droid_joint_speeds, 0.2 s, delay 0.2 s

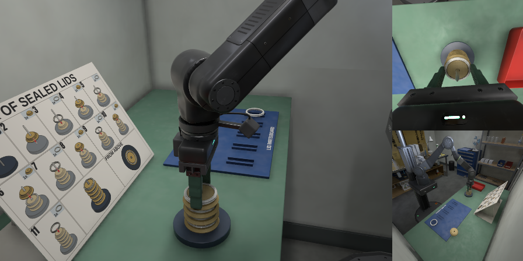R joints -40 58 71 -1 50 35, 555 327 853, 1 0 -100, -9 100 0, 62. Torso joints 490. Base. Camera 386 800 1226, 31 -84 -44, -94 -33 -4

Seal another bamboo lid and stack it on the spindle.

[0.00, -0.01, 0.00, 0.00, 0.01, 0.00, 0.24, 0.000, 0.000, 0.000, 0.00]
